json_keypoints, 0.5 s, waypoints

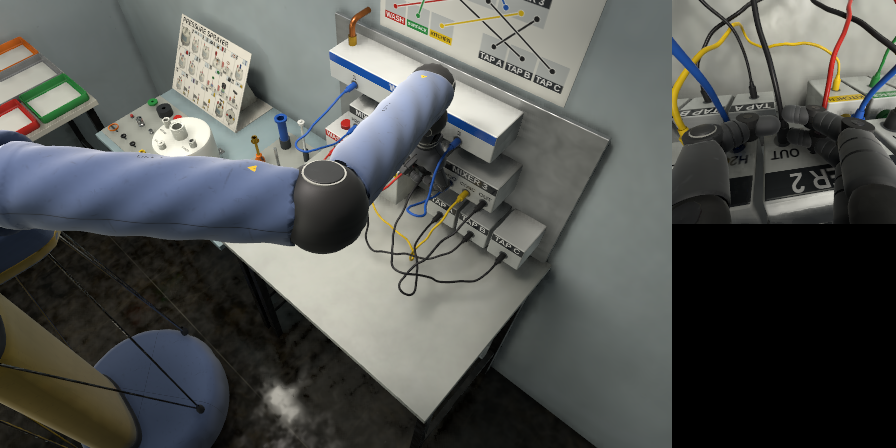R 924 -435 1022, 19 14 -97, -1 99 14, 4, tips 0 -16 158, 15 7 160, -15 15 160. Base. Camera 255 -969 1961, 35 49 -80, 76 -64 -6
{"arm": {"points": [900.8, -451.6, 1138.8, 924.2, -446.6, 1020.6, 924.0, -422.8, 1024.0], "thumb": [0.0, -16.0, 158.1], "index": [15.2, 6.6, 160.0], "middle": [-15.2, 14.7, 160.3]}, "base": [0.0, 0.0, 0.000]}

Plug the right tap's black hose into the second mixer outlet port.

{"arm": {"points": [900.6, -451.4, 1138.9, 924.0, -452.4, 1019.8, 923.7, -416.5, 1024.9], "thumb": [0.0, -20.1, 159.2], "index": [15.2, 18.4, 160.1], "middle": [-15.2, 17.8, 160.3]}}
